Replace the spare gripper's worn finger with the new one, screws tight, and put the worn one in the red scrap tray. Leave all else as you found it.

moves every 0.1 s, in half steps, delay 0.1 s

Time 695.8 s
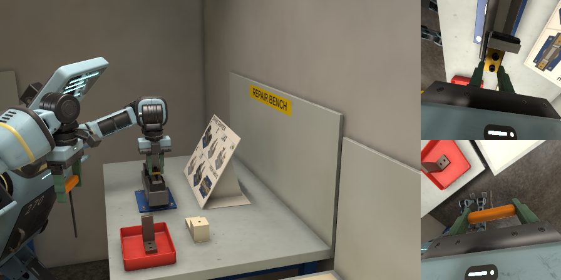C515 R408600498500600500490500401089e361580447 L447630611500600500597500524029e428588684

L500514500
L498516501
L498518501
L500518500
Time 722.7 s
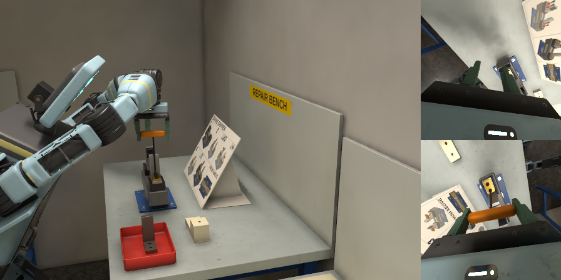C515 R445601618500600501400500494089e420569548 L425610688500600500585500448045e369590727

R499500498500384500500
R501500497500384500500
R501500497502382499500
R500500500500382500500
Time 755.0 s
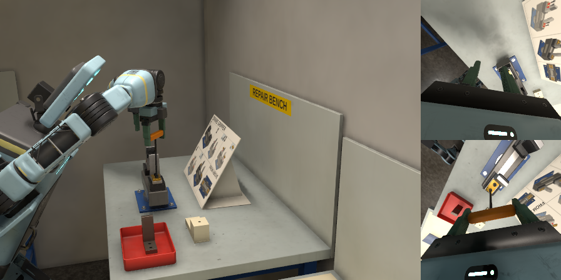C515 R447601612500600500531500595089e416560543 L425610688500600500585500448045e369591727

R500500500502384499500
R498500501502384499500
R496500502501390497500e504504500
R496500502499396498500
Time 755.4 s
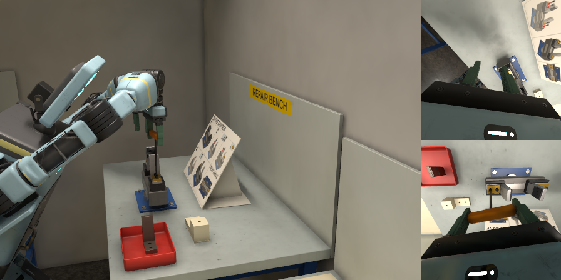C515 R447601612500600500447500585089e420565542 L425610688500600500585500448045e369591727

R498500501499394498500
R498502501500388500500
R499500498500384500500
R499500498502382499500e508512499
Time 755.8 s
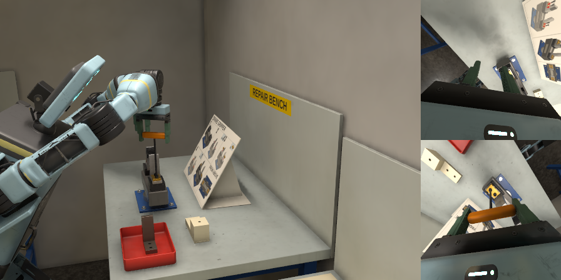C515 R447601612500600500402500520089e421567543 L425610688500600500585500448045e369591727

R497500499502382499500
R497500499500384500500
R499500498500384500500
R499500498500384500500
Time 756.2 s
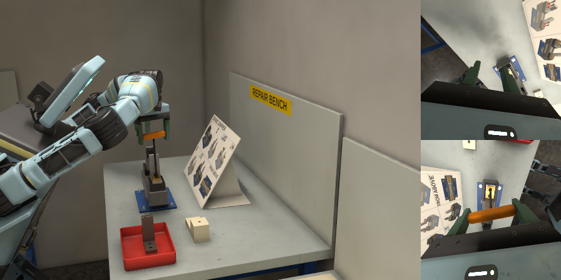C515 R446601612500600500422500437089e423570542 L425610688500600500585500448045e369591727

R501500497499384498500
R501500497499384498500
R501500497500382500500
R501500497500382500500e504508498
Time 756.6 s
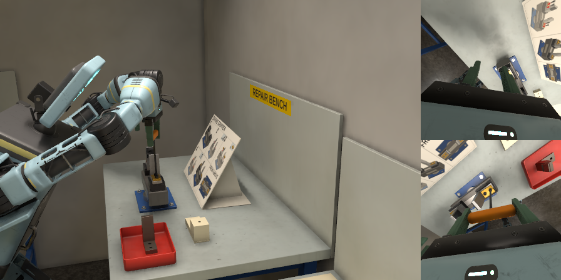C515 R446601612500600500499500400089e425574543 L425610688500600500585500448045e369591727

R502500499502384499500
R502498499502384499500
R502502499500418500500
R500506500499464498500e499496498
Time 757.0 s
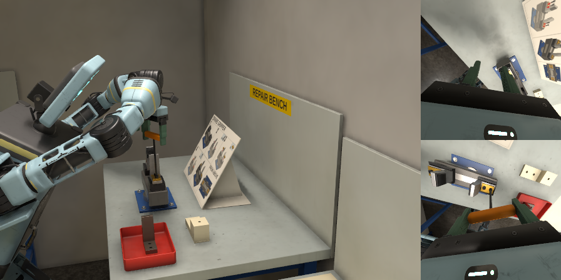C515 R447601611500600500576500435089e426576543 L425610688500600500585500448045e369590727

R501508502
R500508500e498490495
Re498492495
R500502500
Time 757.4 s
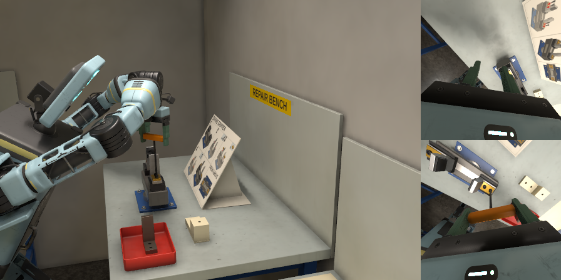C515 R447603612500600500586500448089e426576542 L425610688500600500585500448045e369591727

hold
hold
R498500501500548500500e490478493
R498500501501598502500
R498500501501618502500e489476494
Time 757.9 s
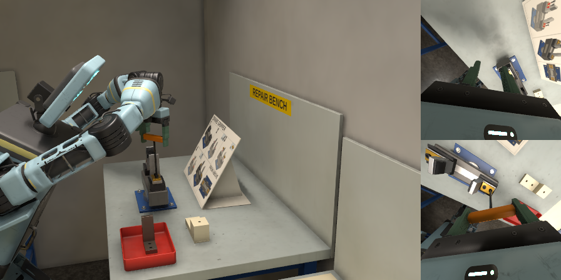C515 R447603611500600500583500444089e425573542 L425610688500600500585500448045e369590727

R498500501501620502500
R497500503501618502500
R497500503499618503500
R500500504501618502500e487478500
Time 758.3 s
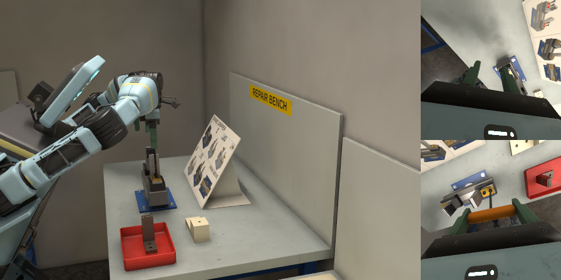C515 R447603612500600500500500400089e423569541 L425610688500600500585500448045e369591727

R499500503501616502500
R499500503501612502500
R500500504501608502500
R500502504501608502500
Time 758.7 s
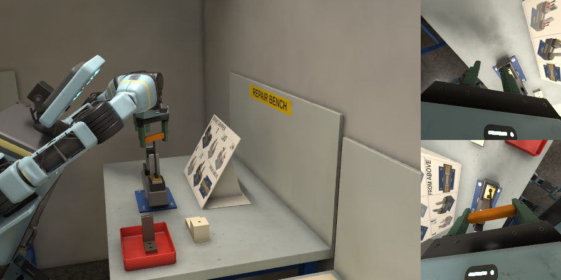C515 R447603612500600500423500436089e420565541 L425610688500600500585500448045e369590727

R500502504500614500500
R502502504501618502500
R501502502501620502500
R501502502501618502500
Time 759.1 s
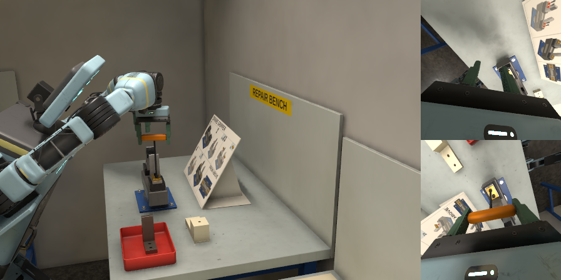C515 R447603612500600500401500515089e417561542 L425610688500600500585500448045e369590727

R501502502501620502500
R501502502501618502500e481478506
R501502502501618502500
R500502500501620502500
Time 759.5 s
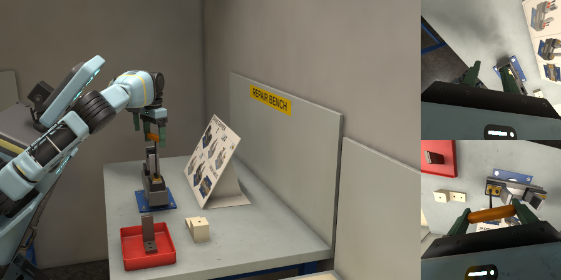C515 R447603612501600500440501580089e414557543 L425610688500600500585500448045e369590727

R500502500501618502500
R500502500501612502500
R500502500501604502500e491492504
R500502500501600502500e497498499
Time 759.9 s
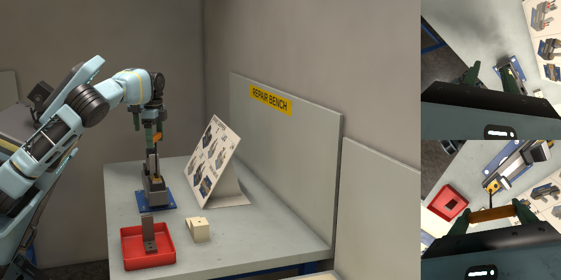C515 R448603612501600499534500594089e410553545 L425610688500600500585500448045e369590727

R500502500501600502500e503502497
R498502501503594501500
R498502501503562501500
R499502503503522501500
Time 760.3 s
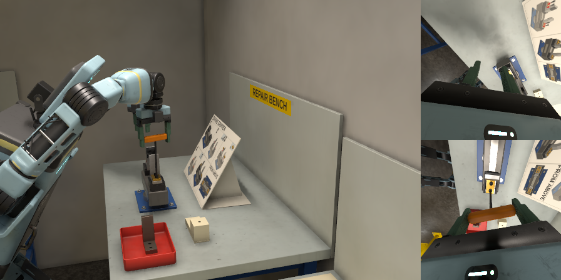C515 R448603611501600499589500546089e409552545 L425610688500600500585500448045e369590727

hold
R501502502
hold
R500494500503492501500e508506494
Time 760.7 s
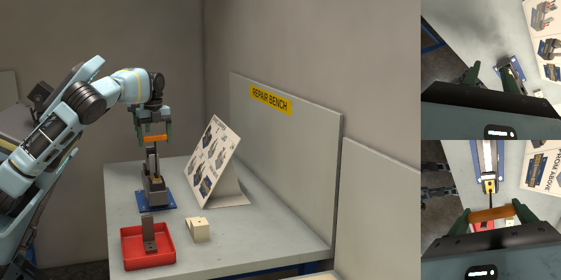C515 R447603611501600499593500537089e408552545 L425610688500600500585500448045e369590727

R500486500501480502500e516514491
R500486500501444502500e535532484
R502494499503406501500e539538484
R504500500502386499500
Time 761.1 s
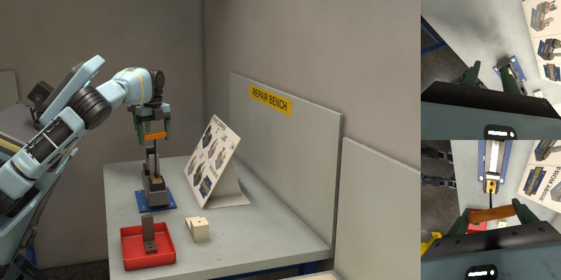C515 R447601612500600500578500563089e412555543 L425610688500600500585500448045e369590727

R503500501501384497500
R499500503499384498500
R499500503499384498500
R499500503501384497500
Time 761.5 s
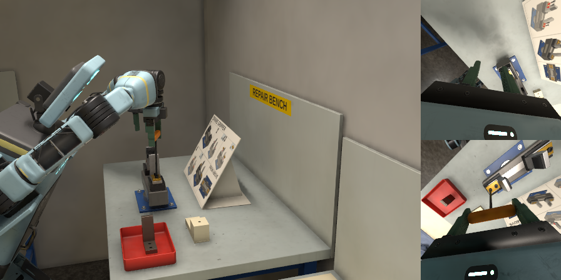C515 R448601612500600500512500599089e417561542 L425610688500600500585500448045e369591727

R498500501502384499500
R498500501500390500500e504508500
R498500501499394498500
R496498502499394498500
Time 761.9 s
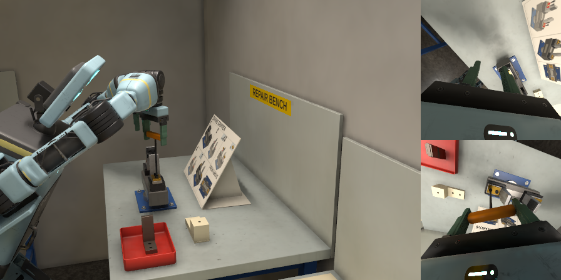C515 R447601612500600500426500567089e420565542 L425610688500600500585500448045e369590727

R497500499500388500500
R497500499500386500500
R497500499502384499500e508512499
R497500499502382499500
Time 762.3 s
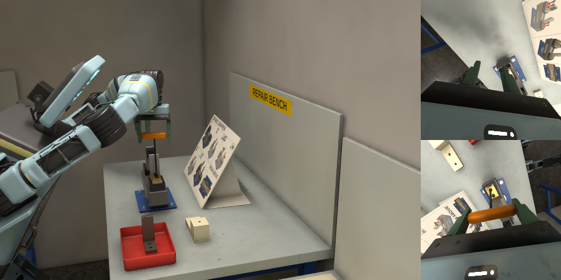C515 R447601612500600500401500490089e422568542 L425610688500600500585500448045e369590727

R499500498500382500500
R499500498500384500500
R499502498500382500500
R501500497501382497500
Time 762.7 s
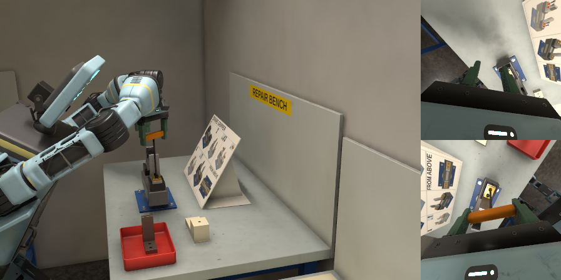C515 R446601612500600500445500417089e424571542 L425610688500600500585500448045e369591727

R501500497499384498500
R501500497500384500500e503508501
R502500499500382500500
R502500499502382499500
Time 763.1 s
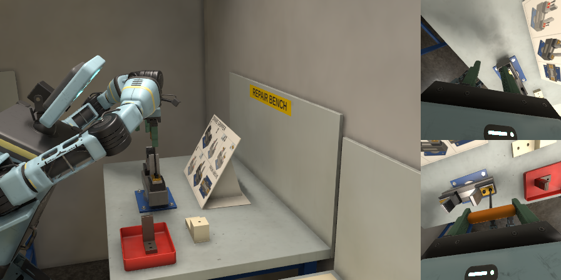C515 R447601612500600500529500404089e425574543 L425610688500600500585500448045e369591727

R502500499502384499500
R502502499499414498500
R500504500499462498500e499496498
R498506501500490500500
